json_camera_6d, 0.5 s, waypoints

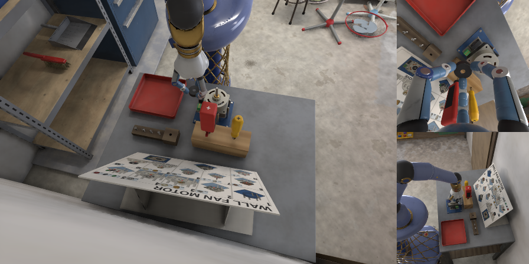R -13 -132 630, 6 45 89, 100 -9 -2, 32, tips 0 -24 147, 22 12 146, -20 11 146. Base. Camera 688, -5 -43 -90
{"arm": {"position": [-0.013, -0.132, 0.630], "rotation": [-0.075, -0.888, 0.455, 0.996, -0.092, -0.016], "gripper": 0.032, "thumb": [0.000, -0.024, 0.147], "index": [0.022, 0.012, 0.146], "middle": [-0.020, 0.011, 0.146]}, "base": [0.000, 0.000, 0.000]}

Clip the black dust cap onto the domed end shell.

{"arm": {"position": [0.058, -0.149, 0.631], "rotation": [-0.144, -0.881, 0.450, 0.987, -0.158, 0.007], "gripper": 0.017, "thumb": [0.000, -0.020, 0.145], "index": [0.017, 0.009, 0.145], "middle": [-0.017, 0.008, 0.145]}, "base": [0.000, 0.000, 0.000]}
